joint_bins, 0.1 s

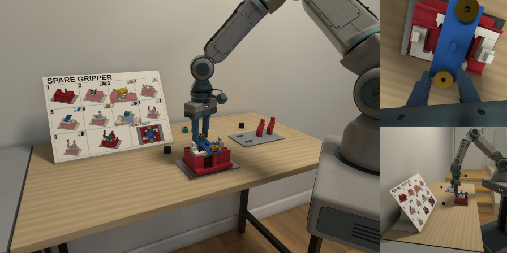R joints 37 43 41 112 -43 41 -136, 530 -44 89, 0 0 -100, 23 97 0, 37. Torso joints 552. Base. Camera 172 670 415, 46 -82 -34, -87 -49 1

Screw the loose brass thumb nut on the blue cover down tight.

128 128 128 128 128 128 128 1 128 128 128 128
